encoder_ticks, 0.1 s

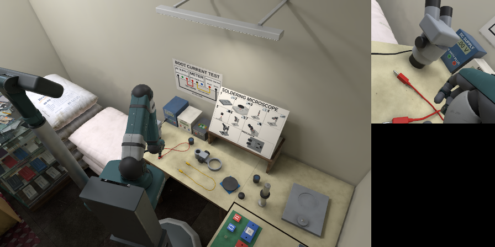R joints -9 57 136 -52 0, 435 75 891, 4 1 -100, 99 15 4, 21, tips 17 22 107, 17 72 108, 6 43 74. Torso joints 809. Base. Camera -416 -466 2156, 64 26 -72, 28 -96 -9
1946,2692,3600,1452,2053,21,17,22,107,17,72,108,6,43,74,809,0,0,2048

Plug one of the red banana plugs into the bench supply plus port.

1934,2709,3591,1436,1975,13,17,27,106,17,67,108,6,43,73,809,0,0,2048
